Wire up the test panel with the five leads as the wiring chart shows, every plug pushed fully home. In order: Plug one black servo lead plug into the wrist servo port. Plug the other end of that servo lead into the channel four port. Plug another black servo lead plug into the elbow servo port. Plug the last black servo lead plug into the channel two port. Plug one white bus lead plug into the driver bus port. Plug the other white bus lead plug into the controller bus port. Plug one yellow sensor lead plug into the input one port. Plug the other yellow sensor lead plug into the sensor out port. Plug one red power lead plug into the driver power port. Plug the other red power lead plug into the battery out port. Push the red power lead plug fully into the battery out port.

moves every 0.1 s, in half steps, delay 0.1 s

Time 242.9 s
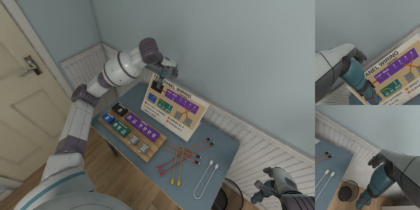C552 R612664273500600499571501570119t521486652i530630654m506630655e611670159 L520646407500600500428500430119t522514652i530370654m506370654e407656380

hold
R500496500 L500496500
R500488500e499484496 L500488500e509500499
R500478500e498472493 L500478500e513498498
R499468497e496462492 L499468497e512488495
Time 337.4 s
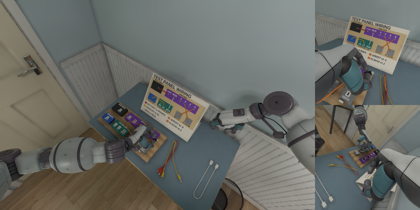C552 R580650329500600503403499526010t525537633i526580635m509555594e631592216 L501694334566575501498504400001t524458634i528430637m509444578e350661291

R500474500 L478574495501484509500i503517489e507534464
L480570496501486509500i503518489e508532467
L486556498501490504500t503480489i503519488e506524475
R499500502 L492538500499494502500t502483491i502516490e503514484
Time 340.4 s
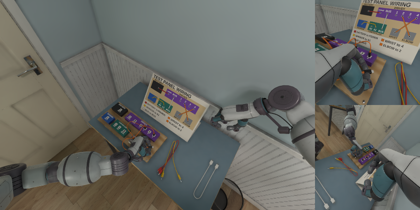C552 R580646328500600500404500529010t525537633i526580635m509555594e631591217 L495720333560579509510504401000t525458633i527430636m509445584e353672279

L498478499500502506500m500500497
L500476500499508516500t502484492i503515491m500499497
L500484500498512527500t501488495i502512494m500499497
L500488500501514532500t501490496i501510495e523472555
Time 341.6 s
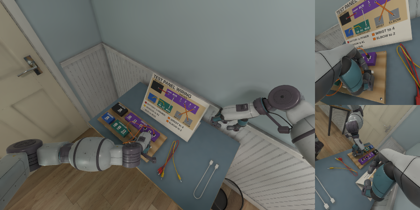C552 R580646329500600500404500529010t525537633i526580635m509555594e631591217 L492712333506600507482508402000t523457633i527430635m509444579e366661302

L496490499508514534500e540480533
L496490499511514533500e541480531
L497494497511514533500
L496494499513514533500t504482491i503517490
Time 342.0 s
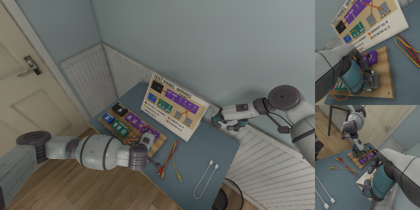C552 R580646328500600500404500529010t525537633i526580635m509555594e631591217 L490711333483597515469509405000t523457633i528430635m509444579e374656309

L496494499515514532500t504481490
L495496496515514532500t504482491
L495494496516514530500t503486493i502513493m500500499e537480524
L495496496516514530500t503489495i501510495
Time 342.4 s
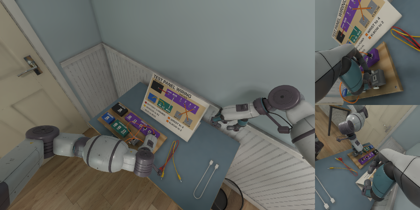C552 R580646329500600500404500529010t525537633i526580635m509555594e631591217 L488709333463588529457511411000t523457633i528430635m509444579e382653314

L494496498518514529500
L492500498518514529500t503490496i502509496
L495502496518514529500t502490496
L495506496518512524500i502509495e531484514
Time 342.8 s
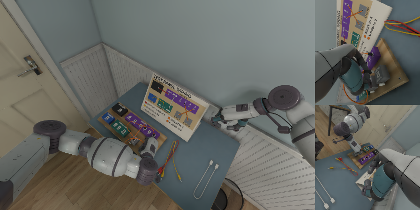C552 R580646329500600500404500529010t525537633i526580635m509555594e631591217 L486708334449573545445512418001t524458633i527430636m509444578e389649318

L499506497517510520500m500500501
L498512499510506514500t502489495i501510494
L498518499504504508500t502490496i501510495
L498510499i502509495
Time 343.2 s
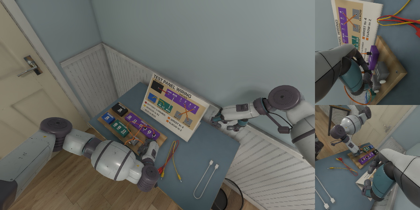C552 R580646328500600500404500529010t525537633i526580635m509555594e631591217 L485709334444561555438513423000t524458633i527430636m509444578e395647320

hold
hold
hold
L499504502500498500500
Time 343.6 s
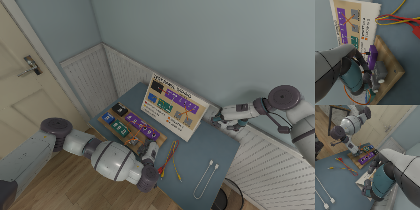C552 R580646329500600500404500529010t525537633i526580635m509555594e631591217 L485710334444561556437512423001t524458633i528429636m509444579e395647320

L499506504
L499508504
L499506502
L500506500
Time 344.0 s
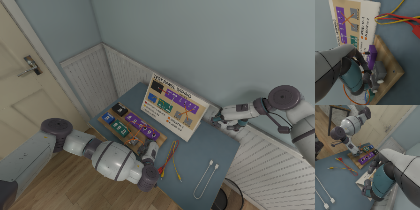C552 R580646329500600500404500529010t525537633i526580635m509555594e631591217 L484711334443561555438512423001t524458633i528429636m509444579e395648320

L501506498
L500508500
L500508500
L500508500
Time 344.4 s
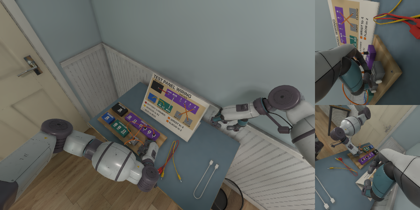C552 R580646328500600500404500529010t525537633i526580635m509555594e631591217 L484713334443561556438512423001t524458633i528429636m509444579e395649319

L500510500t502489496i501511495
L497512501t503487495i502512494
L497514501t504486493i502514492
L497514501t505484492i503516491
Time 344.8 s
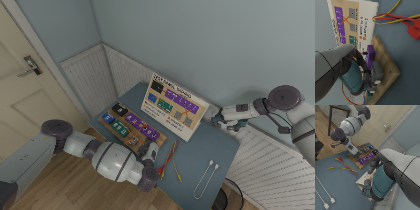C552 R580646328500600500404500529010t525537633i526580635m509555594e631591217 L484714334443561556438513423000t523457633i527429636m509444579e395649319

L497516501t505482491i504517490
L497518503t506480491i504519490
L497514503t504481491i502519489e504500501
L499508504
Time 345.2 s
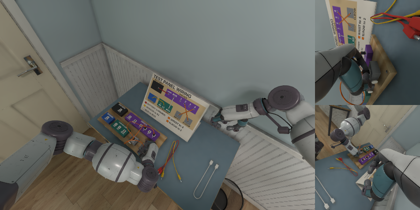C552 R580646328500600500404500529010t525537633i526580635m509555594e631591217 L484716334443561555438512423000t523457632i527430635m509444579e395650318

hold
hold
hold
R503512499500506500500 L499504502
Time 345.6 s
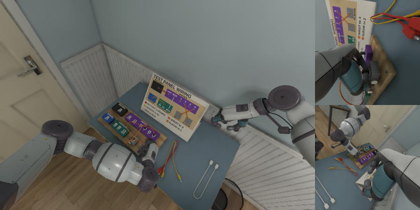C552 R580646328500600500404500529010t525537633i526580635m509555594e631591217 L484716334444561555438513423000t522457632i527430635m509444579e395650319

R506524495497514501500 Lt504485493i503514492
R507528492495524503500 L499504502500500500500t501495498i501505498
R507526492495532503500 Lt500501500i499500500
R506526494495536503500 Li499499500
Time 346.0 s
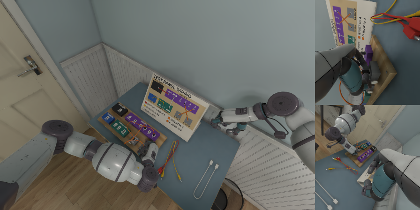C552 R581650327499600498409500541010t525537633i526580635m509555594e631591214 L485716334444561555438513423001t522458633i528429636m509444579e395650319

R507526492496536505500 L499504502t501501500
R507526492496536505500 Li500499500
R507526492496536505500 Lt501502500i500497500
R507526492496536505500 Lt501507501i499491500m500501504
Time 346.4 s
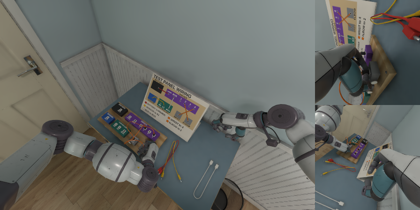C552 R582656325495600494424500565010t525537633i526580635m509555594e632591206 L485716334444561555438513423003t522460633i527428635m509444579e395650319

R507526492496536505500 Lt502508501i499490500m500502508
R507526492498536506500 Li499492500m500502509
R505528491498536506500 L501498498t503506501i499499500m500500509
R505526491498536506500 L505480491t504504501i500502500m500499507
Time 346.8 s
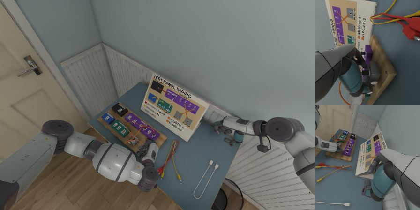C552 R583662323489599493445499583010t525537633i526580635m509555594e632591199 L485716334444561555438513423013t522465633i526418635m509446587e395650319

R505524491498536506500 L508456488m500499506
R507526490498536506500 L503428490t500498500m500500503e503472518
R505528489500536506500 L492412491500500500500t499496500m500500501e491460522
R505526489500536506500 L475406501494502494500t499495500e458454521
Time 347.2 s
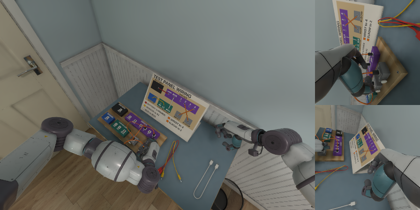C552 R584668321483598495470499595010t525537633i526580635m509555594e632590193 L485704332444561556437513423014t525468634i526420635m509446594e396647320

R504526489500536506500 L458410508486504490500m500500499e424450514
R503528490500536506500 L440418517485506487500e400446507
R505526491500536506500 L428428524484506485500e382442495
R503526490500536506500 L419446532483506486500e366442480
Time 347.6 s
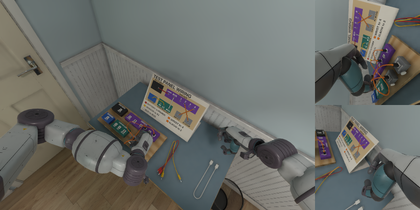C552 R585673319477597501497499600010t525537633i526580635m509555594e632589188 L476686334452571552435511424010t525464634i526420635m509446593e381636324

R503526490502536507500 L413458538483506486500e358440465
R505526489502536507500 L408472541481504486500e354438451
R505528489503538505500 L404482541482504484500e357440435
R505526491503538505500 L404486541484506485500e360438423
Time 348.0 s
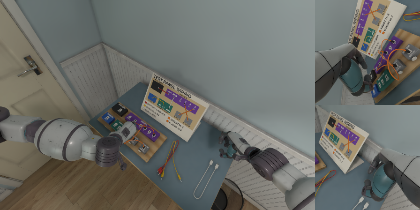C552 R586679317473596508524498597010t525537633i526580635m509555594e631589185 L457678342462582543433508426010t525464634i526420635m509446593e351623317

R503528490503536505500 L401492536483506486500e371438416
R504526489505536506500 L401492536481506486500e382438409
R505524491505534506500 L406492532483506486500e399442408
R502516494501522503500 L442494520490504491500
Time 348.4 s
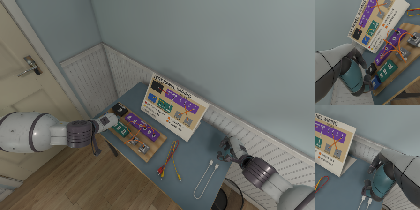C552 R587684315473594519550497586010t525537633i526580635m509555594e631589184 L436676349472590534431506428010t525464634i526420635m509446593e323610300

R501506498500508500500
L499504502
R503502503
hold
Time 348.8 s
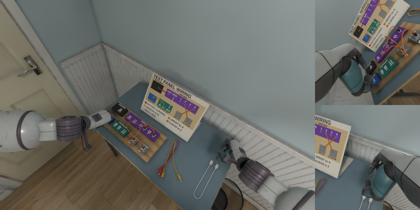C552 R587686315473594521556497583010t525537633i526580635m509555594e631590185 L432676350475591532430506429010t525464634i526420635m509446593e316605292

hold
R498498499
R498500499 L497502501
hold
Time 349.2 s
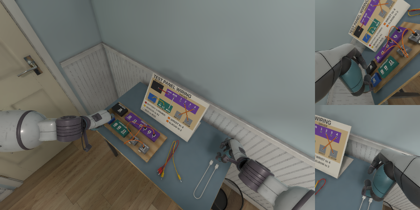C552 R587686315473594521556497583010t525537633i526580635m509555594e631590185 L432676350475591532430506429010t525464634i526420635m509446593e316605292

hold
hold
hold
R502510494501516503500 L459492512492502493500
R503522490505530506500 L418484527485506489500
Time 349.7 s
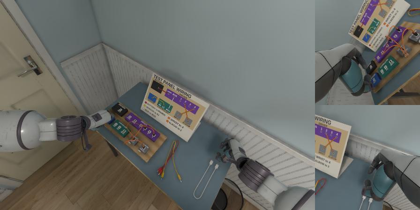C552 R587686315473594521556497583010t525537633i526580635m509555594e631590185 L431676351475591532430506429010t525464634i526420635m509446593e315605292

R501524490505536504500 L401474534481506486500
R500526487505536504500 L404466533481506486500
R501528490505536504500 L412454536481506486500
R505532491505538504500 L420444534479506485500
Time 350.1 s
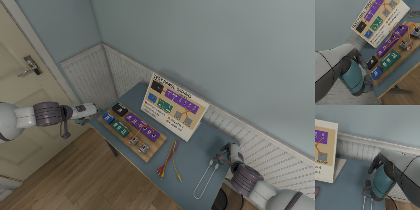C552 R588690313476592530574497567010t525537633i526580635m509555594e631592188 L413671356484596521427503431010t525463634i526420635m509446593e303596275

R504530493505538504500 L430432531479506487500
R500528492506536502500e500522540 L437424527481506488500
R500526492506536502500 L452424521483506488500
R500526492506536502500 L464434514486504491500
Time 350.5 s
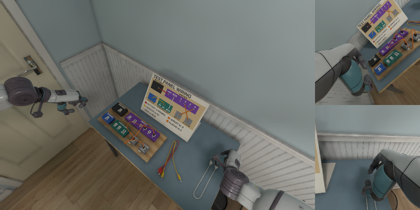C552 R589697311483590540590497543010t525537633i526580635m509555594e631597194 L398657362494600508424501434010t525463634i526420635m509446593e298589265

R502528492506538500500 L476450509491502495500
R502530492506538500500 L486468506494502498500
R500530492506536500500 L494482505
R500528492504536499500 L499492502498500499500
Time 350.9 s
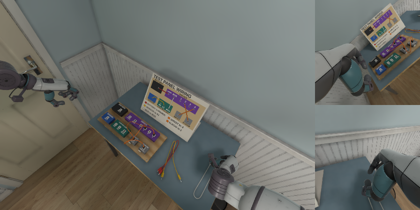C552 R590702310495587548599497517010t525537633i526580635m509555594e631604203 L392646364499600501423500436010t525463634i526420635m509446593e297588264

R500526494504538499500 L500500500
R500526494505536497500
R501522496505528497500
R501518498503522499500
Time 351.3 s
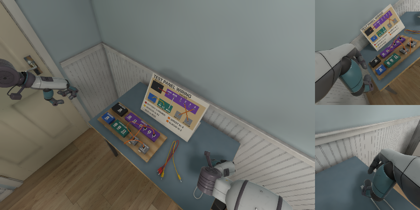C552 R591708308509585552599497489010t525537633i526580635m509555594e628612212 L392645365500600500423500436010t525463634i526420635m509446593e297588264

R501514498503520499500e486546504
R499514496503518499500e484562485
R500516494503520499500e479570481
R501516496505522497500e474574482
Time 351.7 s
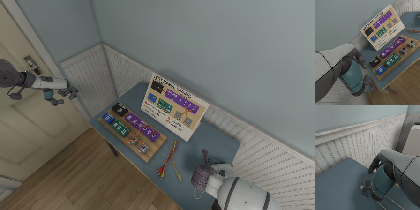C552 R591711308517584552597496474010t525537633i526580635m509555594e625622213 L392645365500600500423500436010t525463634i526420635m509446593e297587264

R501518496505522497500e470576482
R501524496505526497500e462588482
R501524496506532495500e449604482
R501524496506534495500e442604484
